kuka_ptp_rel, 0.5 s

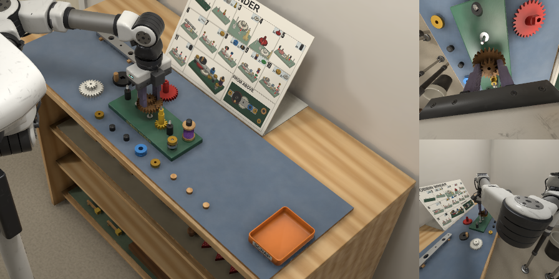R joints -61 94 82 123 83 95 31, 643 -1 93, 0 0 -100, 100 -6 0, 33. Torso joints 596. Base. Camera -184 -929 1235, 53 45 -72, 69 -72 5

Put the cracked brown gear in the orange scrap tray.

PTP_REL {A1 1.02, A2 3.23, A3 -4.97, A4 -1.67, A5 -5.26, A6 2.69, A7 -0.37}
GRIP(29.3)
